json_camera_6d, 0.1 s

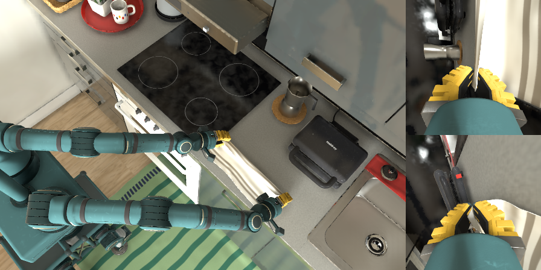R 304 238 1322, 76 -27 59, -36 59 72, 0. L 90 14 1424, 87 -7 49, -39 52 76, 0. Camera 2226, 3 -45 -89
{"right": {"position": [0.304, 0.238, 1.322], "rotation": [0.544, 0.760, -0.356, -0.356, 0.593, 0.722], "gripper": 0.000}, "left": {"position": [0.090, 0.014, 1.424], "rotation": [0.311, 0.854, -0.417, -0.391, 0.515, 0.763], "gripper": 0.000}}

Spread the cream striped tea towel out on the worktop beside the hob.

{"right": {"position": [0.304, 0.238, 1.321], "rotation": [0.544, 0.760, -0.356, -0.356, 0.593, 0.722], "gripper": 0.001}, "left": {"position": [0.090, 0.015, 1.424], "rotation": [0.311, 0.854, -0.417, -0.391, 0.515, 0.763], "gripper": 0.000}}
